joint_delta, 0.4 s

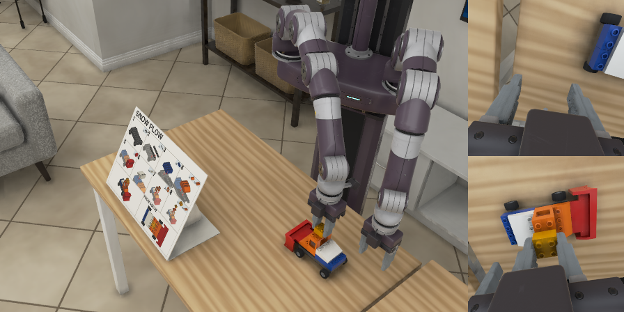R joints -39 73 21 39 0 47 57, 472 146 126, 0 0 -100, -30 -95 0, 31. L joints 16 58 30 73 1 18 -34, 459 304 90, 0 0 -100, -30 -95 0, 66. Torso joints 826. Base. Camera 1410 420 1159, -66 -40 -63, -53 85 1

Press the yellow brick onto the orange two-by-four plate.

R501499500501499501501488 L500500500500500501500500 B500500500
